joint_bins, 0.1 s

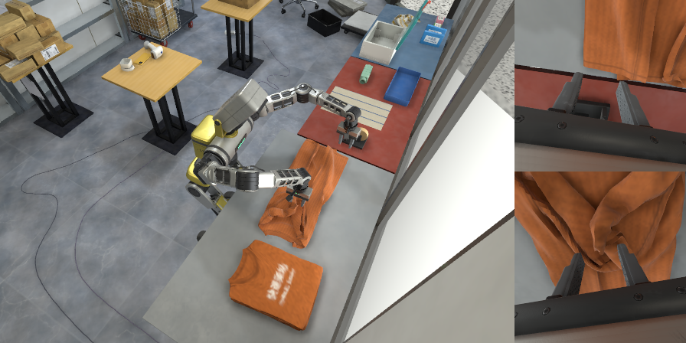R joints 126 15 -133 94 -52 61 146, 452 -79 79, 0 0 -100, -100 0 0, 47. L joints 106 44 -103 63 -80 91 -82, 560 349 126, 5 0 -100, -98 17 -5, 48. Torso joints 283. Base. Camera 622 -901 1391, -26 55 -80, 90 43 1

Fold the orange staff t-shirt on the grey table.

127 128 127 128 127 127 128 109 128 128 128 128 128 128 128 111 128 128 128 128
